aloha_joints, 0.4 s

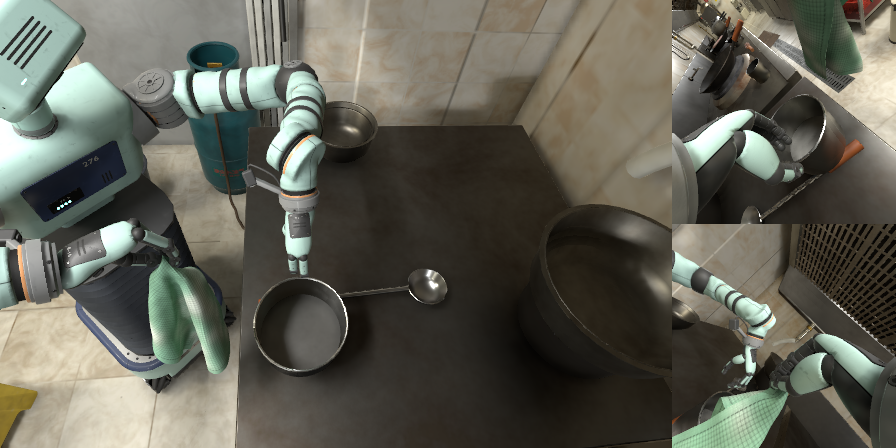R joints 93 52 -23 100 115 -74 23, 540 -30 1171, 22 52 -82, 32 76 57, 0, tips 12 32 105, 18 38 104, 3 42 106. L joints 106 66 -64 93 122 -90 40, 592 151 1000, -11 9 -99, -76 64 14, 28, tips 12 -18 104, 18 -59 105, 4 -60 105. Torso joints 133. Camera 845 -116 1613, -33 49 -81, 77 63 7
[1.846, 1.145, -1.109, 1.620, 2.135, -1.571, 0.696, 0.35, 0.012, -0.018, 0.104, 0.018, -0.059, 0.105, 0.004, -0.060, 0.105, 1.626, 0.915, -0.408, 1.746, 2.014, -1.299, 0.407, 0.00, 0.012, 0.032, 0.105, 0.018, 0.038, 0.104, 0.003, 0.042, 0.106, 0.133]

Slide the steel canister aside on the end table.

[1.738, 1.117, -1.127, 1.659, 2.008, -1.473, 0.685, 0.36, 0.012, -0.018, 0.104, 0.018, -0.060, 0.105, 0.004, -0.060, 0.105, 1.626, 0.915, -0.408, 1.746, 2.015, -1.299, 0.406, 0.00, 0.017, 0.068, 0.085, 0.015, 0.018, 0.092, 0.005, 0.028, 0.098, 0.133]
